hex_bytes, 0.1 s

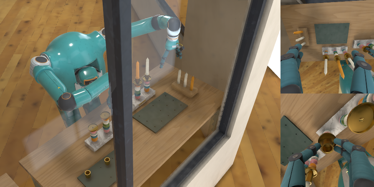R -125 1255 1292, 0 100 0, -99 0 -16, 34, tips 0 -26 145, 12 25 147, -12 25 147. L 184 1038 1447, 0 100 0, -74 0 -67, 126, tips 0 75 145, 12 -74 147, -12 -74 147. Base. Camera 1432, 1 67 75, 100 -1 0

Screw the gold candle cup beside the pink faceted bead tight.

800800800800800800BDC8008198008007DF8008007E1800800800800800800800000800800800800800800800800800800800800
